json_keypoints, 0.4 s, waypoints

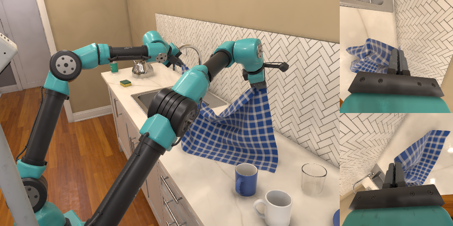R 854 -172 1251, 57 8 -82, -68 -52 -52, 3. L 807 244 1292, 77 3 -64, 58 -48 66, 2. Camera -72 -760 1639, 56 71 -42, 76 -65 -9
{"right": {"points": [786.3, -181.4, 1348.9, 862.2, -166.4, 1256.5, 846.6, -178.3, 1244.6]}, "left": {"points": [714.7, 240.4, 1368.8, 813.0, 238.8, 1299.0, 800.1, 249.6, 1284.2]}}

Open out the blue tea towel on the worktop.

{"right": {"points": [760.5, -217.7, 1407.4, 844.8, -216.6, 1321.0, 824.6, -218.4, 1305.1]}, "left": {"points": [780.3, 305.6, 1371.3, 894.7, 313.3, 1334.8, 887.1, 320.9, 1317.9]}}
